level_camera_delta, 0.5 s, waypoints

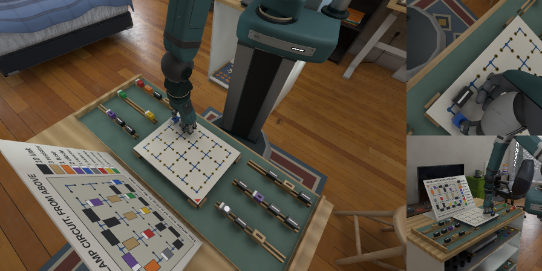R -65 527 430, -47 80 37, 62 60 -50, 21, tips 15 38 124, 23 73 99, 5 76 104. Base. Camera 599, 4 83 56, 100 -5 0

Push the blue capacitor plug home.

R499495500500500500497t502503499i500500500m500500500 B500500500
